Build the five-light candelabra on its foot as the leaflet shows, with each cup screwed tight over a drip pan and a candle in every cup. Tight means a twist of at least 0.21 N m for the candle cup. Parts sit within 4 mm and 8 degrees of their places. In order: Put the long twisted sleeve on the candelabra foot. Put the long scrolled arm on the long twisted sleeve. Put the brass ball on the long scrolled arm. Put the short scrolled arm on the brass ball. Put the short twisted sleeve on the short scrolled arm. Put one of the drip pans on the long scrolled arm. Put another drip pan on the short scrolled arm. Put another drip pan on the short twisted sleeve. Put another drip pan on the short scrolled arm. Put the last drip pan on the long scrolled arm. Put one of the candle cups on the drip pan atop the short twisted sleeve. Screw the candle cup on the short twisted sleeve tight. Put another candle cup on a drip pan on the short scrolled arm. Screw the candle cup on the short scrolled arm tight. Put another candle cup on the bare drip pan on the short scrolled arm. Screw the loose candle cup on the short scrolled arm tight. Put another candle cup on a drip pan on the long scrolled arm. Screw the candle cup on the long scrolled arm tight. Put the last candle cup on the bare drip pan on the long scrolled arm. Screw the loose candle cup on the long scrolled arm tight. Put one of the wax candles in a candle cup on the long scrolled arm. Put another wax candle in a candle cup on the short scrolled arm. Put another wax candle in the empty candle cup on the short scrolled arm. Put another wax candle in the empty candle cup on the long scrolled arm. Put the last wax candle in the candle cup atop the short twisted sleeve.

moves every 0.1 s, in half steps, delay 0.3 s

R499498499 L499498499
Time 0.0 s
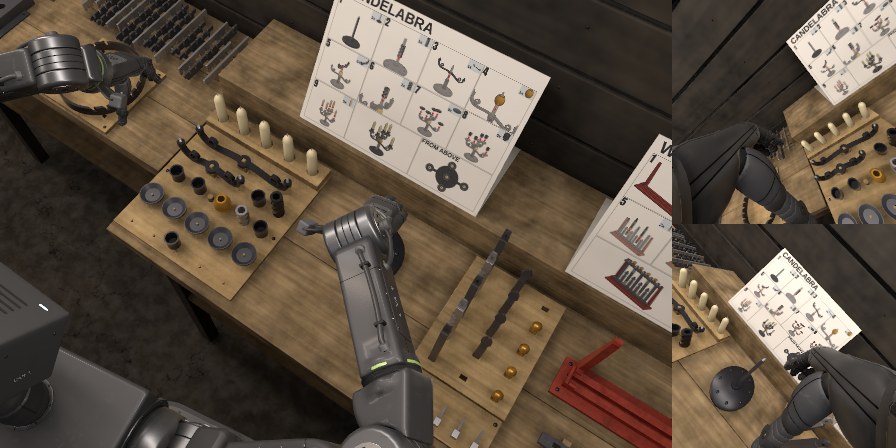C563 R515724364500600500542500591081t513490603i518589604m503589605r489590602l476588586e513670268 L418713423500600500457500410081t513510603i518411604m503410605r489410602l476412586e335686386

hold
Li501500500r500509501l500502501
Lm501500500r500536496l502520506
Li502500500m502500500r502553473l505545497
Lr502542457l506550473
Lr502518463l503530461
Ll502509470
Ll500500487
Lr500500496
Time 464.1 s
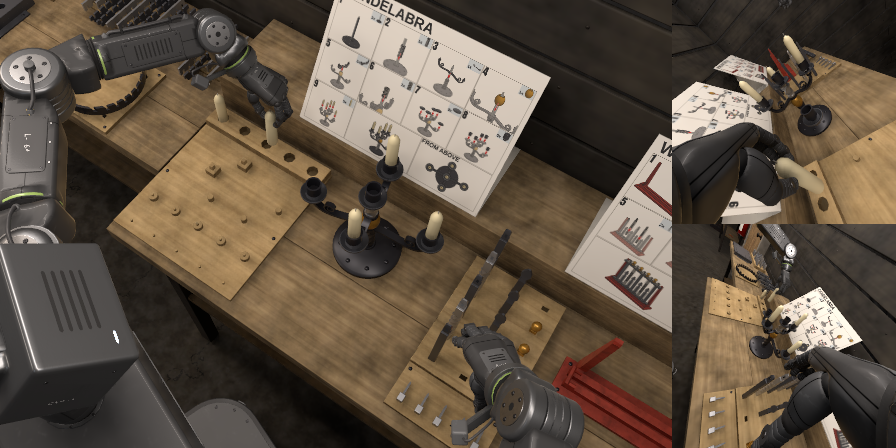C563 R546715306500600500482500598081t513490603i518589604m503589605r489590602l476588586e526665215 L473742432501600499408502540014t512474604i521446605m505449604r492464547l482465543e387690410

L560474414e540480503
L544486432t503487496i498511497m500503499
L526494459500502497500t503485495i497512496m500504498
Lt503487496i497511497m500503499
L501498493t502490497i498510497m500502499
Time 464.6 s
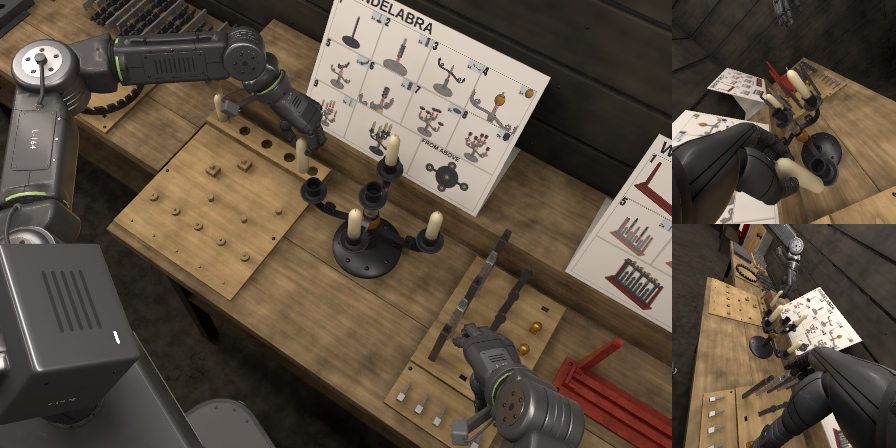C563 R547715306500600500482500598081t513490603i518589604m503589605r489590602l476588586e526665215 L488734411502600499410502543014t512474604i521446605m505449604r492464547l482465543e395687411

L499498499499500499500i499510497
L499498499
L499500499
L499504499499500501500
L499508501496500502500
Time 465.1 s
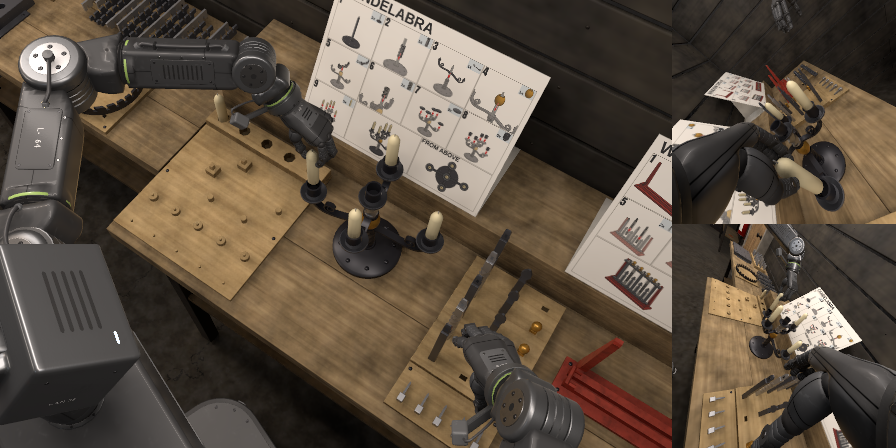C563 R546715306500600500482500598081t513490603i518589604m503589605r489590602l476588586e526665215 L491734407503600498410503543015t513474604i520446606m505448604r492464547l482465543e396686411

L499510501
L497512503497500500500
L499512501
L499512499499500501500
L499512499
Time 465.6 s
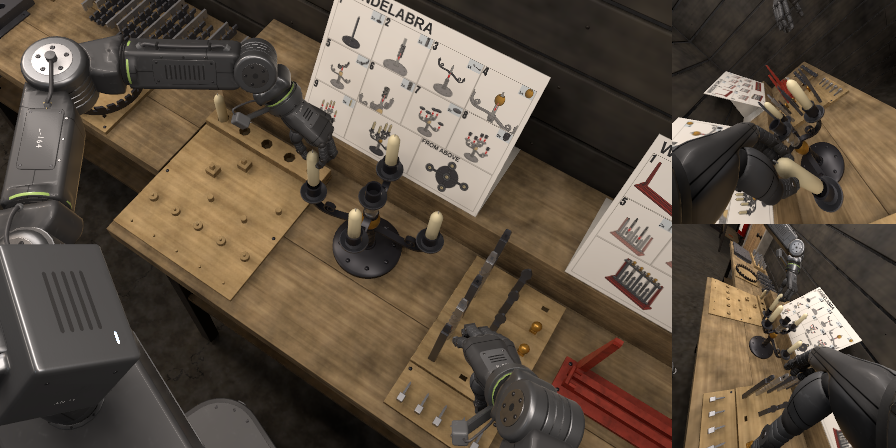C563 R547715306500600500482500598081t513490603i518589604m503589605r489590602l476588586e526665215 L491735408502600496410504543015t513474604i520446606m505448604r492464547l482465543e397687411

L499512499
L499514499
L500514497
L500514497
L499512499
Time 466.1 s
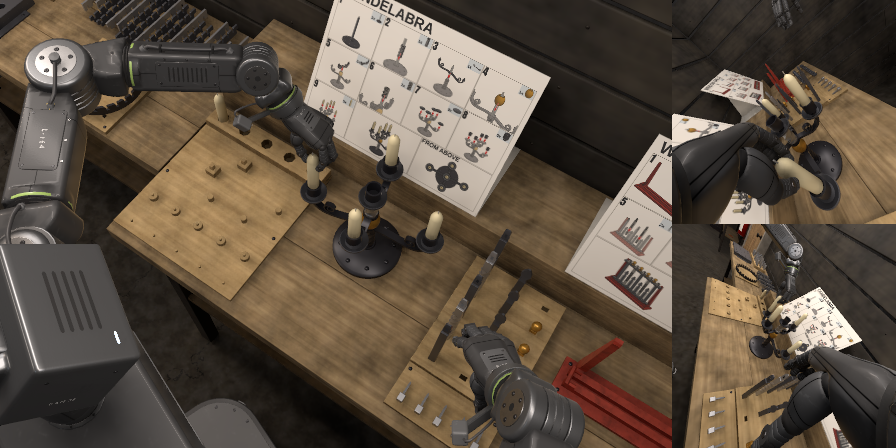C563 R546715306500600500482500598081t513490603i518589604m503589605r489590602l476588586e526665215 L491738408501600495410503543015t513474604i520446606m505448604r492464547l482465543e397688412

L499512499
L499512499
L497512497
L497510497
hold
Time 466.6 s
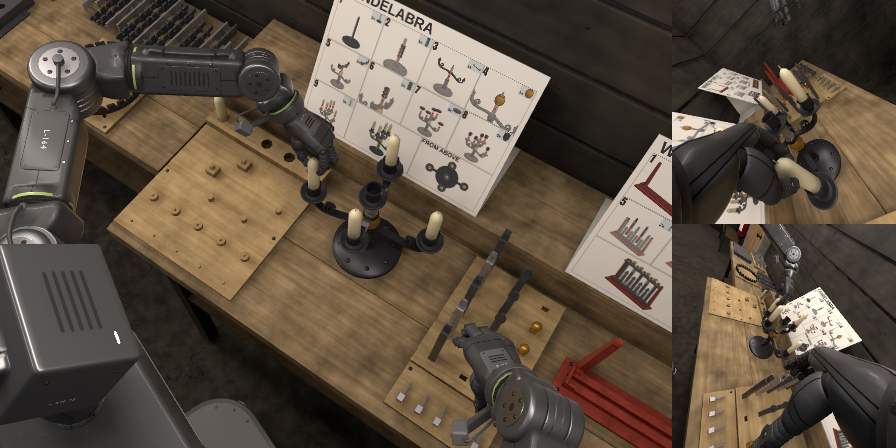C563 R546715306500600500482500598081t513490603i518589604m503589605r489590602l476588586e526665215 L491742408501600495410503543015t513474604i520446606m505448604r492464547l482465543e398690412

Lt501488497i498511497
L499498499t501486496i498511496
hold
hold
Lt503486495
